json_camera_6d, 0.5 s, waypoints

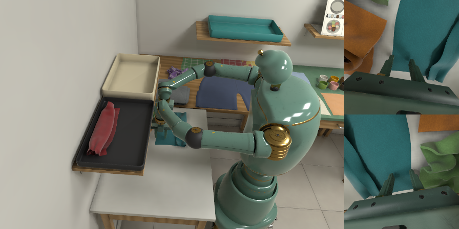R -53 11 1470, -5 73 68, -100 -7 0, 41. L -65 121 1346, -5 73 68, 100 7 0, 41. Base. Camera 1028, 5 -73 -68
{"right": {"position": [-0.053, 0.011, 1.470], "rotation": [-0.044, 0.675, -0.737, -0.998, -0.070, -0.004], "gripper": 0.041}, "left": {"position": [-0.065, 0.121, 1.346], "rotation": [0.046, -0.675, 0.736, 0.998, 0.070, 0.002], "gripper": 0.041}, "base": [0.000, 0.000, 0.000]}

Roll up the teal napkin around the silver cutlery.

{"right": {"position": [-0.053, 0.017, 1.475], "rotation": [-0.044, 0.675, -0.737, -0.998, -0.070, -0.004], "gripper": 0.041}, "left": {"position": [-0.065, 0.128, 1.353], "rotation": [0.046, -0.675, 0.736, 0.998, 0.070, 0.002], "gripper": 0.041}, "base": [0.000, -0.001, 0.000]}
